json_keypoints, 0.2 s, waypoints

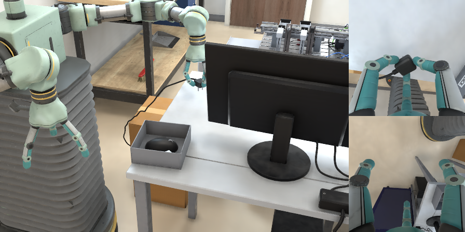R 399 -421 988, 0 1 -100, 42 91 1, 142, tips 0 -82 147, 71 41 147, -71 41 147. L 620 210 900, 11 -10 -99, 74 -66 15, 35, tips 0 23 146, 24 -15 146, -22 -13 146. Camera 962 -1150 1622, -26 81 -53, 95 31 -1
{"right": {"points": [398.7, -422.4, 1107.7, 364.7, -495.0, 987.1, 432.9, -347.9, 988.3], "thumb": [0.0, -81.8, 146.7], "index": [70.7, 40.8, 146.7], "middle": [-70.7, 40.8, 146.7]}, "left": {"points": [606.4, 222.0, 1019.1, 640.3, 191.3, 904.7, 599.6, 227.8, 896.2], "thumb": [0.0, 23.0, 145.7], "index": [24.0, -14.6, 146.5], "middle": [-22.0, -13.5, 146.3]}}

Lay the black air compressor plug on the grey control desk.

{"right": {"points": [398.7, -422.6, 1107.7, 364.7, -495.1, 987.0, 432.9, -348.0, 988.3]}, "left": {"points": [620.7, 192.1, 1016.7, 648.4, 164.6, 901.4, 620.1, 192.3, 895.0], "thumb": [0.0, 11.9, 141.5], "index": [0.1, -4.4, 134.5], "middle": [1.0, -4.4, 135.3]}}
